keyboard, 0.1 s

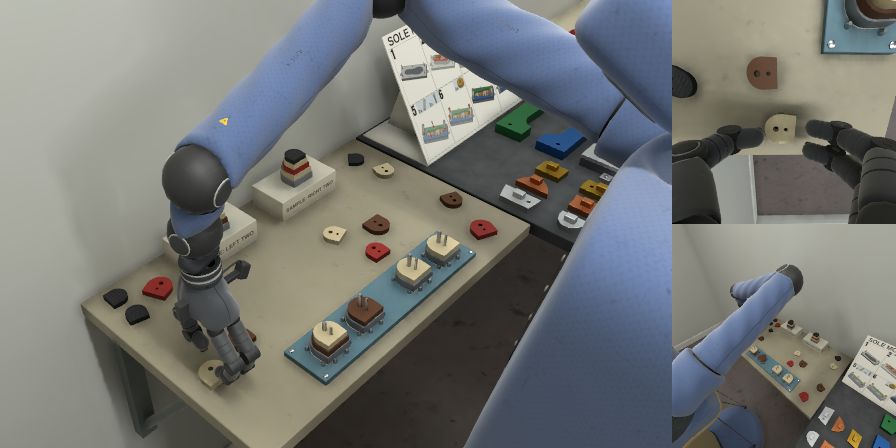R -182 927 803, 2 100 -1, 70 -2 -71, 47, tips 0 -36 159, 15 34 160, -15 34 160. Base. Camera 967, 1 63 78, 100 -1 0

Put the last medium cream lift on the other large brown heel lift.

> a1 f4 x1
